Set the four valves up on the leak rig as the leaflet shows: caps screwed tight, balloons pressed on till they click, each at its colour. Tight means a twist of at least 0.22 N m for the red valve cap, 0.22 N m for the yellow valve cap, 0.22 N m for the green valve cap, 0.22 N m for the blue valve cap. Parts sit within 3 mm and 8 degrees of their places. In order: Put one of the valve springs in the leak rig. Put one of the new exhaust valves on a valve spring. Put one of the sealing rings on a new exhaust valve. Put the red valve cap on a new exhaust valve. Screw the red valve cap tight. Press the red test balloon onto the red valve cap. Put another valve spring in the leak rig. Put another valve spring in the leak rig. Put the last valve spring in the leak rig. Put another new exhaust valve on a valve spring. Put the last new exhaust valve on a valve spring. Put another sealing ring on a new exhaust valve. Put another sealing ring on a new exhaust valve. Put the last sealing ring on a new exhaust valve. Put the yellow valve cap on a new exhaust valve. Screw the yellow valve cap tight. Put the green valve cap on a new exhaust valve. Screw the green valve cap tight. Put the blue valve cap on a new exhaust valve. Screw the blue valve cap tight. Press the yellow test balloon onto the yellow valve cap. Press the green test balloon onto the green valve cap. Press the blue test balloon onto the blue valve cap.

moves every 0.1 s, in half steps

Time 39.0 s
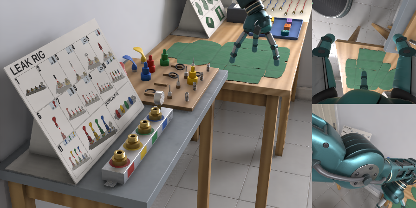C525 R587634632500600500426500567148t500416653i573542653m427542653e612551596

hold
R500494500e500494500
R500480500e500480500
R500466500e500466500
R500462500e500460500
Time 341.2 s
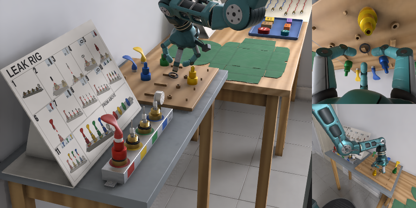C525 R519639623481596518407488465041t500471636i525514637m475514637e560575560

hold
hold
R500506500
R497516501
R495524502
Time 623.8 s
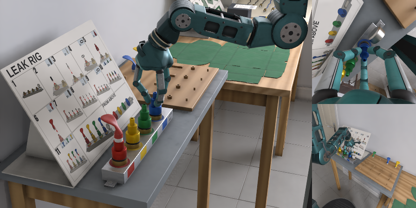C525 R500630540500600500598500481019t500485653i515509652m482510652e583581538

Rt500519489i475486484m526485484
Rt500520488i473485482m529483481
hold
Ri474486482
Ri474486482
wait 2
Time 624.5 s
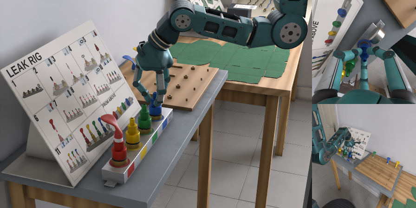C525 R500630540500600500598500481016t500486651i514508651m483510652e583581538

R503498499500520500500
R503498499500540500500
R503500499500550500500t500522487i472485481m530483479
R501500498500552500500t500524485i469483477m533481475
R501498498500552500500t500527482i466482473m536479471
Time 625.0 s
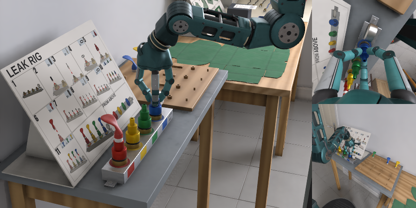C525 R500630540500600500588500452016t500486651i514508651m484510652e581581538

R501498498500550500500t500528481i465481471m538478469
R501498498501550498500i465481471m538478468
R501498498501552498500i465482471
R499498497500552500500i465482471
R499498497500552500500i465482471
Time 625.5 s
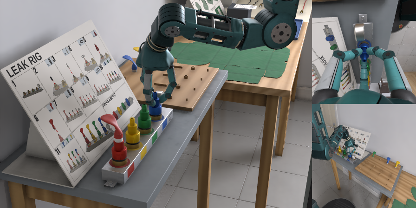C525 R501630540500600500556500417015t500487651i513508651m483510652e576581537

R499498497500552500500i465482471
R499498497500552500500i465482471m537478469
R499500497500552500500i465482471
R499500497500552500500i465482471
R499500497501554498500i464482471m538478468
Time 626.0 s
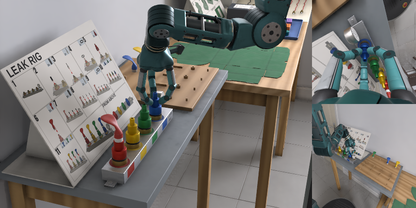C525 R501630540499600499520500402016t500486651i515509652m485509651e569580536

R501500498501550498500i463481470m536479469
R503498497501532498500i462481470m535480471
R503498497500514500500i462480469m534481472
Ri461480469
Ri461480469m534481472
Rt500521487i469484479m527485481
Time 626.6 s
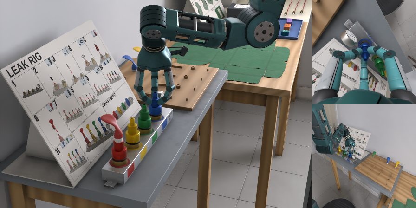C525 R500630540500600500498500400015t500487651i517510652m486508651e565579535

Rt500507497i488494495m510494495
Rt500499500i500500501m499500500
Rt500499500i501500500
Rt500499499i501501499m499501499
Rt500499499i502501499m499501499
Rt500496499i504502499m496502500
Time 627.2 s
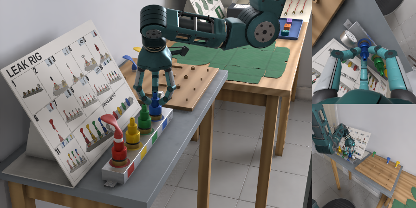C525 R501630540500600500497500400022t500482651i519511652m483510651e565579535

Rt500494500i503502500m495503501
Rt500493501i501501500
Rt500496501m498501501
Rt500499501
hold
R500500500500496500500
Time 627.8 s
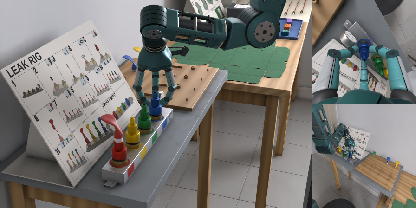C525 R501630540500600500497500400031t500476652i521512652m479512652e565579535

R500500500500474500500
R500500500500448500500
R502500501500434500500
R500500500500432500500
R499500502500432500500
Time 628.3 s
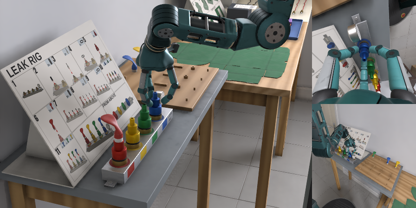C525 R501630540501600500543499410031t500476652i521512652m479512652e571580536

R499500502499436502500
R500498500499458502500
hold
R500500500
R500502500500500500500
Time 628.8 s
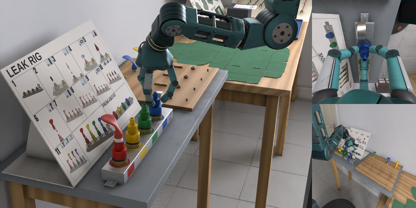C525 R501630540500600500564500423031t500476652i521512652m479512652e576581537

hold
R500500500500498500500t500497500i503501500m498501500
R500500500500488500500t500494500i505503500m495503500
R500500500500478500500
R500500500500472500500
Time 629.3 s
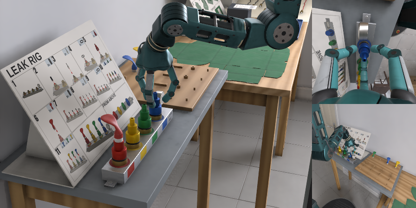C525 R501630540501600500570499429040t500472653i524514652m476514652e577581537

R500500500500472500500
R500504500500472500500
R500510500499476502500
R500514500499484502500
R500518500500490500500
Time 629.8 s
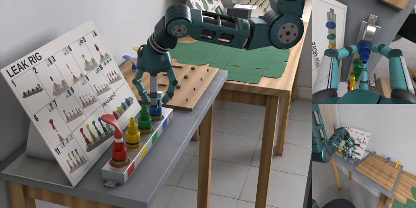C525 R500632540500600500584500446042t500470653i525515652m474515652e580581538

R500518500
R500516500
R502510501
R500504500
R500502500
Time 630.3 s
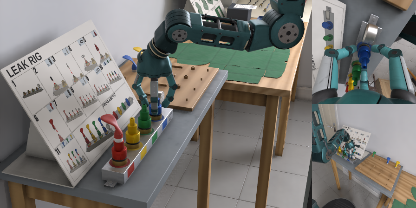C525 R501635540500600500585500447042t500470653i525515652m474515652e581581538

hold
R500500500
hold
Rt500503500i498499500m502499500
Rt500505500i496498500m504498500
Rt500505500
Rt500505500i496498500m504498500
Rt500505500i496498500m501500500
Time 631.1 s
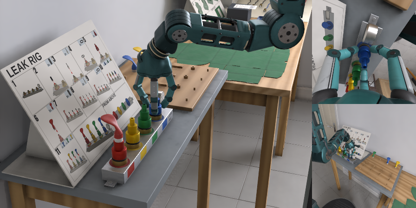C525 R501635540500600500585500447034t500476652i522513652m477513653e581581538

Rt500505500i496498500
Rt500501500i499500500m502499500
Rt500512494i485491492m517490492
Rt500521488i473485483m529483483
Rt500523488i472484482m530483481
Rt500522488i471484481m531482480
Rt500524486i468482477m534481476
Rt500527484i465480474m537479473
R502500501500500500500t500528483i464479472m538478471
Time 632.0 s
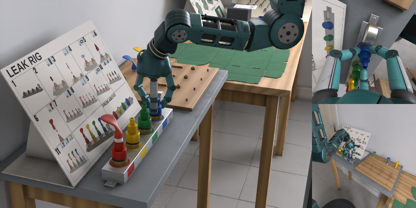C525 R500635540500600500585500447026t500481651i519511652m479512652e581581538

R502500501500508500500i463479471
R502500501500516500500i463479471
R502500501500520500500
R503500499500520500500
R503500499500522500500
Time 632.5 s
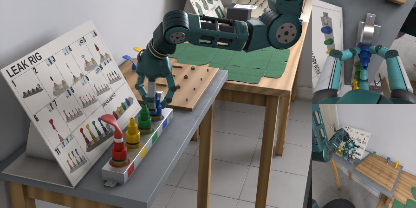C525 R500635540500600500578500437026t500481651i519511651m480511652e579581538

R503500499500524500500i464480472m537480471
R503500499500524500500
R504500502500522500500
R504500502500516500500i463480472m536481473
hold
